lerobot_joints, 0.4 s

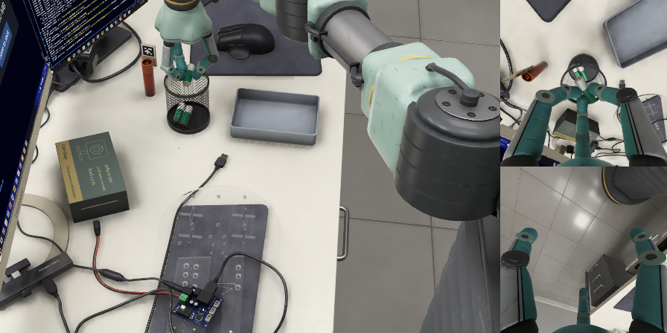R joints 90 40 -82 97 -131 122 105, 519 -216 1038, 0 0 -100, 0 100 0, 142, tips 0 -82 147, 71 41 147, -71 41 147. L joints 78 19 97 36 -57 -94 63, 548 573 859, 0 0 -100, 2 -100 0, 10, tips 0 17 146, 8 -7 143, -8 -7 143. Torso joints 405. Camera -431 359 1708, 67 6 -74, 12 -99 2
{"right_j1.pos": 90.2, "right_j2.pos": 40.4, "right_j3.pos": -81.5, "right_j4.pos": 97.2, "right_j5.pos": -131.0, "right_j6.pos": 122.0, "right_j7.pos": 104.9, "right_grip.pos": 100, "right_thumb_x.pos": 0.0, "right_thumb_y.pos": -81.8, "right_thumb_z.pos": 146.7, "right_index_x.pos": 70.7, "right_index_y.pos": 40.7, "right_index_z.pos": 146.7, "right_middle_x.pos": -70.7, "right_middle_y.pos": 40.7, "right_middle_z.pos": 146.7, "left_j1.pos": 77.6, "left_j2.pos": 18.8, "left_j3.pos": 96.7, "left_j4.pos": 36.3, "left_j5.pos": -56.6, "left_j6.pos": -94.5, "left_j7.pos": 62.9, "left_grip.pos": 7, "left_thumb_x.pos": 0.0, "left_thumb_y.pos": 17.0, "left_thumb_z.pos": 146.2, "left_index_x.pos": 7.8, "left_index_y.pos": -7.3, "left_index_z.pos": 143.0, "left_middle_x.pos": -8.0, "left_middle_y.pos": -7.3, "left_middle_z.pos": 143.3, "t1.pos": 404.9}

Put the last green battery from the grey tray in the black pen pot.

{"right_j1.pos": 90.2, "right_j2.pos": 40.4, "right_j3.pos": -81.5, "right_j4.pos": 97.2, "right_j5.pos": -131.0, "right_j6.pos": 122.0, "right_j7.pos": 104.9, "right_grip.pos": 100, "right_thumb_x.pos": 0.0, "right_thumb_y.pos": -81.8, "right_thumb_z.pos": 146.7, "right_index_x.pos": 70.7, "right_index_y.pos": 40.7, "right_index_z.pos": 146.8, "right_middle_x.pos": -70.7, "right_middle_y.pos": 40.7, "right_middle_z.pos": 146.8, "left_j1.pos": 75.7, "left_j2.pos": 19.6, "left_j3.pos": 96.8, "left_j4.pos": 33.9, "left_j5.pos": -56.1, "left_j6.pos": -92.8, "left_j7.pos": 63.6, "left_grip.pos": 0, "left_thumb_x.pos": 0.0, "left_thumb_y.pos": 9.2, "left_thumb_z.pos": 142.8, "left_index_x.pos": 5.6, "left_index_y.pos": -3.5, "left_index_z.pos": 140.9, "left_middle_x.pos": -5.6, "left_middle_y.pos": -3.4, "left_middle_z.pos": 141.6, "t1.pos": 404.9}
